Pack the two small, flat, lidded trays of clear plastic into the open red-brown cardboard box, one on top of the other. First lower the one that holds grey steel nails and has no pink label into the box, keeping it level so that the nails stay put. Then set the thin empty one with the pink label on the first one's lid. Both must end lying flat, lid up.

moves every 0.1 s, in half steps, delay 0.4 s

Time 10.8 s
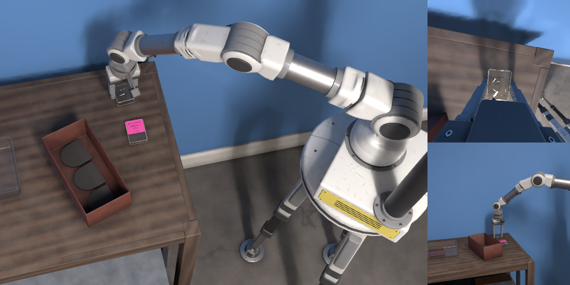C562 R472871483496599511594500534049e542763447

R477434422500490497500
R474452408500490500500
R472472398500490500500
R472484395500490500500
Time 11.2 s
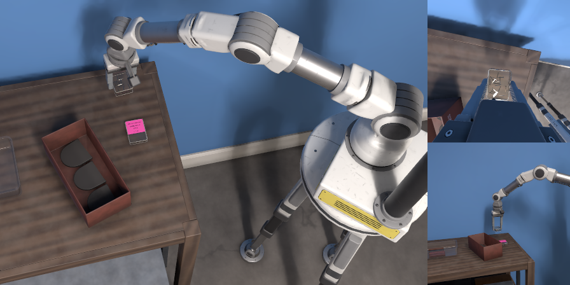C562 R471852478495599511593500537049e545749442

R469494392500490500500
R468498391500490500500
R469498392500490500500
R471500394500490500500
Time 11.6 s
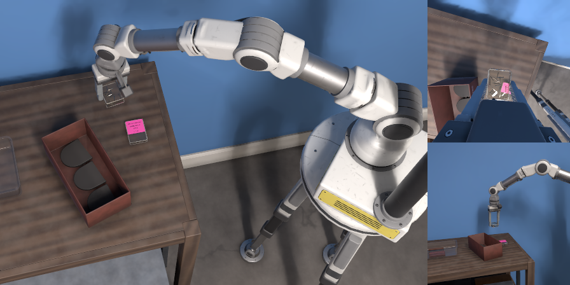C562 R466843462495599511590500543049e545746434

R472504395499490501500
R472510403499492501500
R479520429500494500500
R487528458
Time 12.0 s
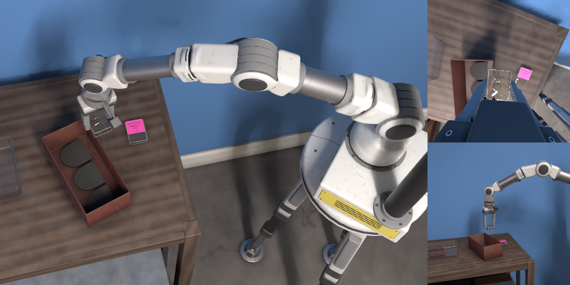C562 R459842437494599511587500550049e543750421

R495522485
hold
R500500500
hold
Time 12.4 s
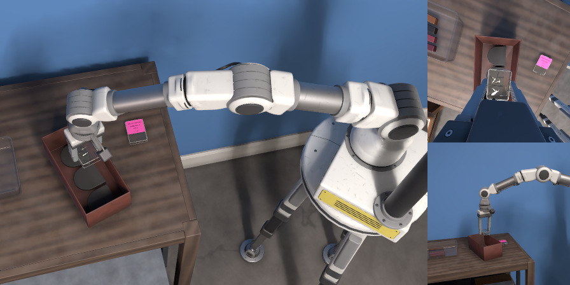C562 R455844420493599510584500554049e541757415

R500500500
R500502500
R500518500
R500540500
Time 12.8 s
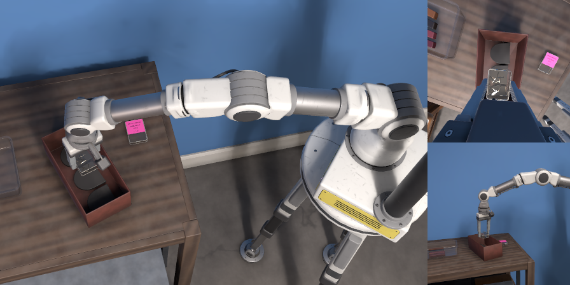C562 R454847418493599510584500554049e540759414

R500568500
R500584500
R501578501
R500560500
R499538501
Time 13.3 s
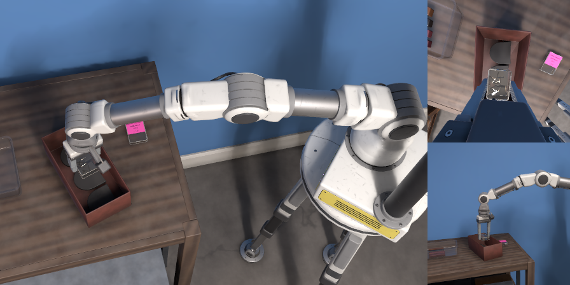C562 R454852418494599510584500554049e540762414

R500528500
R500514500
R500504500500500500514
hold
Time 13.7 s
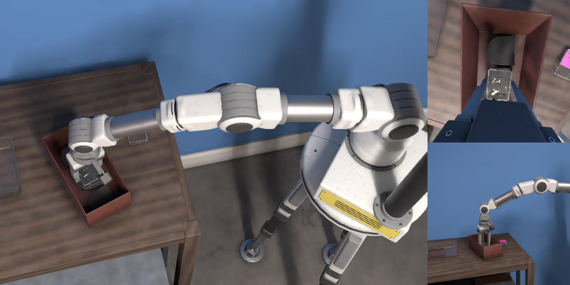C562 R454867418493599510584500554049e538773414

hold
hold
hold
hold
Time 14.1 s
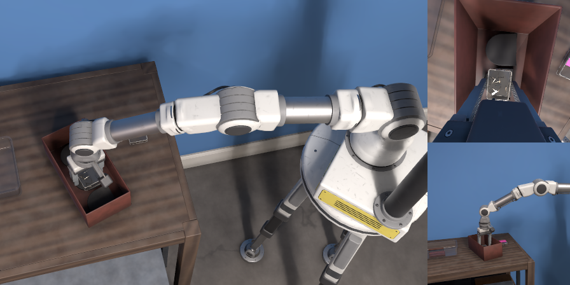C562 R454869418494599510584500554063e538774414

R500480500
R500458500
R499426499
R501408501
R507402510500502500500
R521418522500506500500
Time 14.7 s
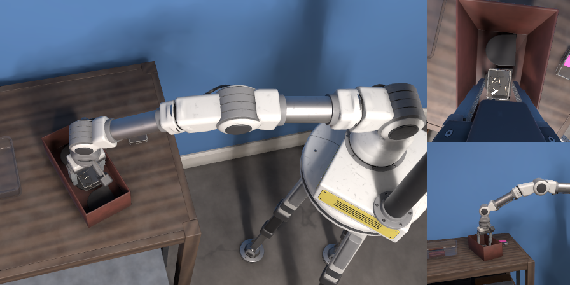C562 R454867418493599510584500554063e538773414

R539448547500512500500
R556478569500516500508
R568504582500520497500
R571514585499522499500
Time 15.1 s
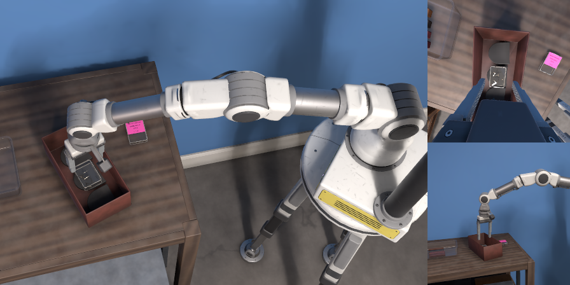C562 R455849420493599510584500554063e540760414

R571522585500522500500
R570526584500522500500
R562544574501520499500
R550560560501518499500
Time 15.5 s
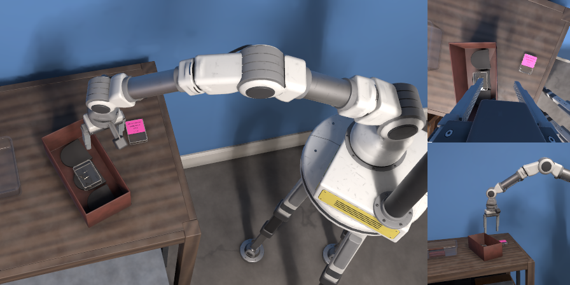C562 R467845433495599511590500543071e545744418

R531564537
R515552516500504500500
R503528506
R501510501
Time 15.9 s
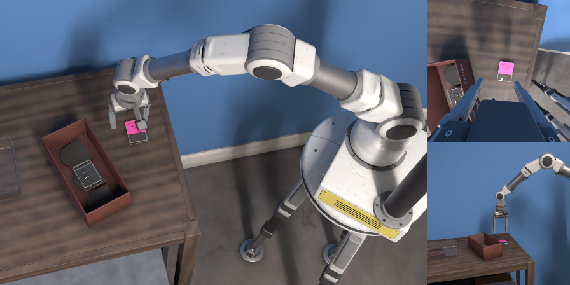C562 R480852450496599512596500529071e549737425

hold
hold
hold
R500514500
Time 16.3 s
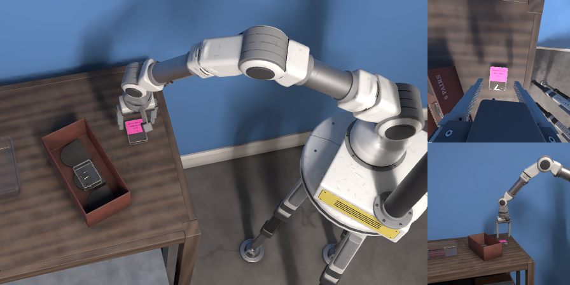C562 R483861454497599512597500526071e547741427

R499528501
R499542501
R499546501
R500538500
R501526499
R499512499
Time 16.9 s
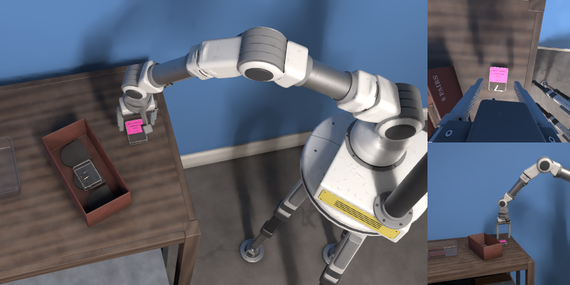C562 R483865454497599512597500526071e545745427

hold
R500500500
R500500500500500500473
R500500500
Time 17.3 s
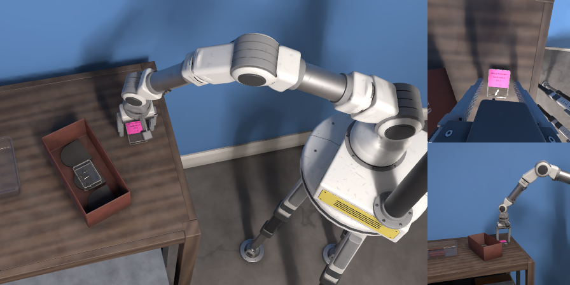C562 R483872454497599512597500526071e543749428

hold
hold
hold
R500500500500500500493
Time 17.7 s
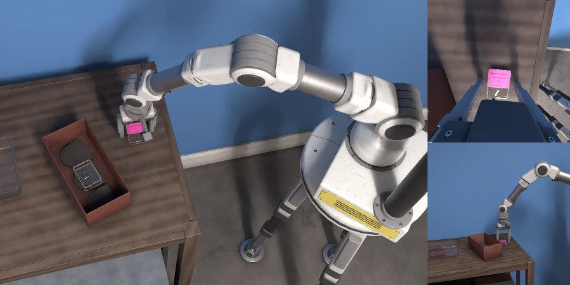C562 R483872454497599512597500526064e543749428

R500500500500500500504
hold
hold
hold
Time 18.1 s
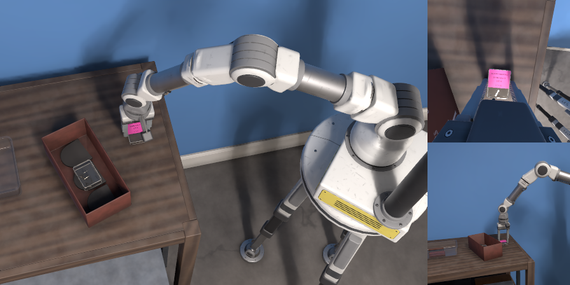C562 R483872454497599512597500526049e543749428

hold
R500480500
R499456499
R496426496
R493406490
R479400475499498499500
R464406456499492499500
R448430435501484499500
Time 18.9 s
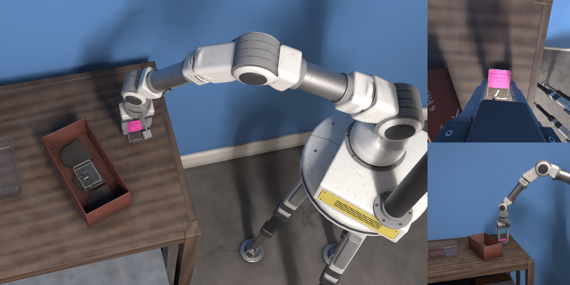C562 R483866453496599512597500526049e546743427

R438456423501478499500
R430478416500476500500
R427492414499476501500
R427502414499476501500
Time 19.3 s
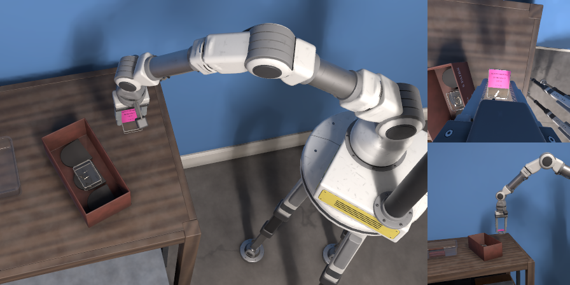C562 R479848449496599511596500528049e549737424

R433510419500476500500
R451522441500484500500
R470528464500492503500
R485520486
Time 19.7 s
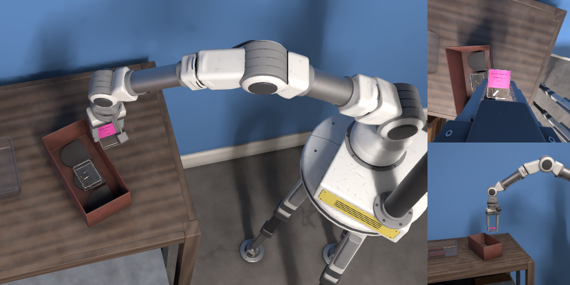C562 R463842429495599511589500545049e544747417

hold
R500500500500500500500
hold
hold
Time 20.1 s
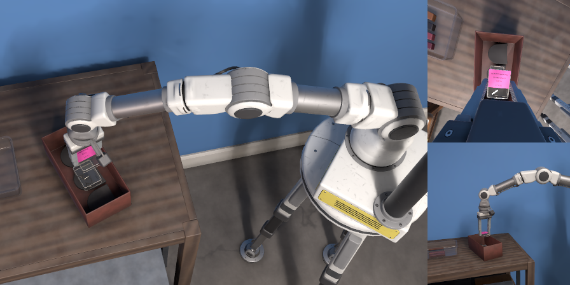C562 R455846419494599510584499554049e541758414

R500516500
R500534500
R500554500
R497564500
R500560500
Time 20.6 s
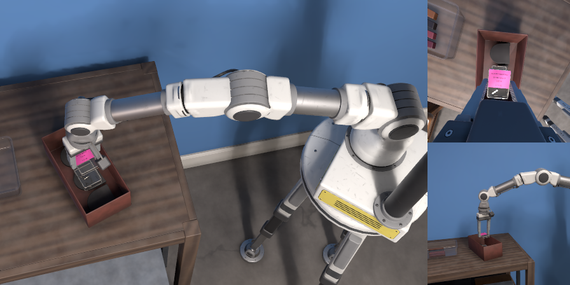C562 R454847418493599510584500554049e540760414

R500546500
R500528500
R500522500
hold
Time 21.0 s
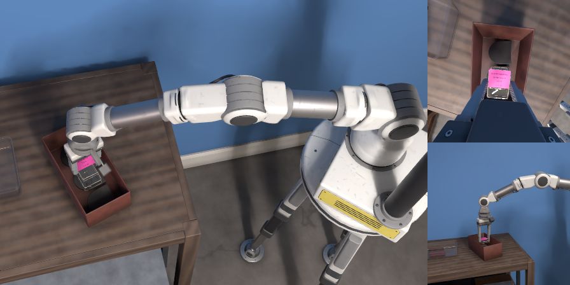C562 R454858418494599510584500554049e539767414

R500504500
hold
hold
R500500500500500500514
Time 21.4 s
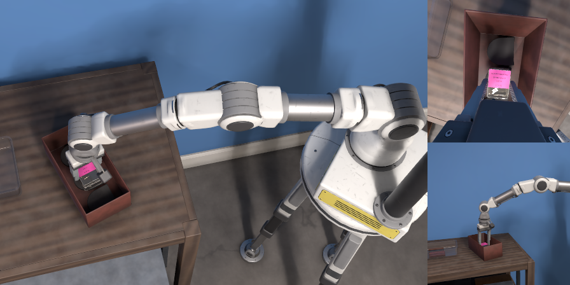C562 R454864418493599510584500554049e538770414

hold
hold
hold
R500498500
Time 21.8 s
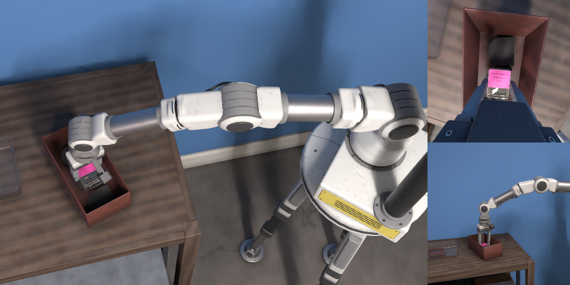C562 R454864418493599510584500554054e538770414

R501482499
R503460497
R504428493
R507408490
R508398488
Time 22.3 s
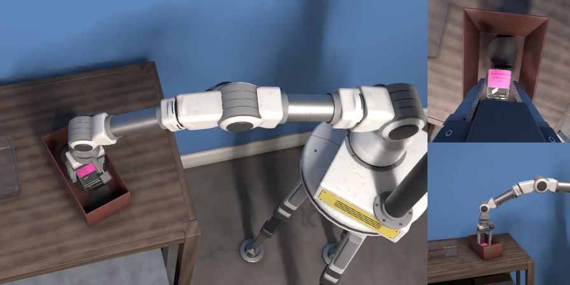C562 R454864418493599510584500554063e538769414

R507398490500500500518
R505420491
R503442494
R503472497
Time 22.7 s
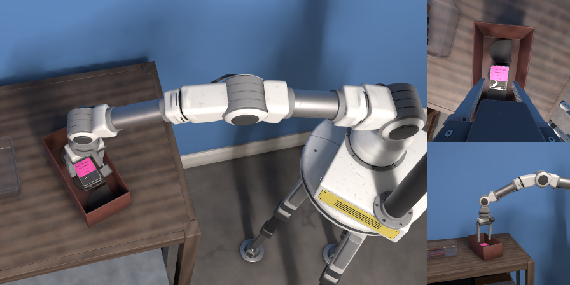C562 R455851417493599510584500554063e540760413

hold
R500500500
hold
hold
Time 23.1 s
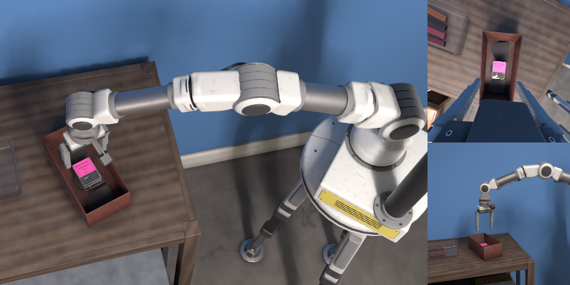C562 R456833415493599510584501554080e544750412

hold
hold
hold
hold
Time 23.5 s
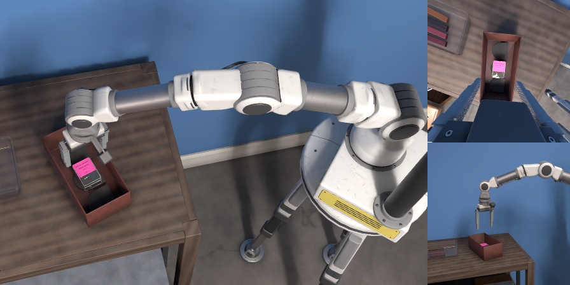C562 R456833415493599510584500554080e544750412

hold
hold
hold
hold
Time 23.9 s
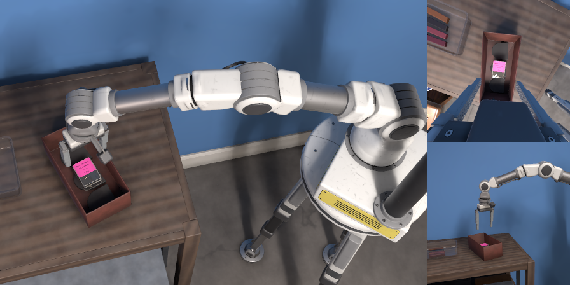C562 R456833415493599510584500554080e544750412

hold
hold
hold
hold
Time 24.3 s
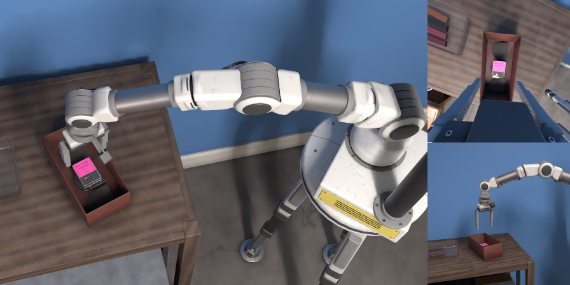C562 R456833415493599510584500554080e544750412

done
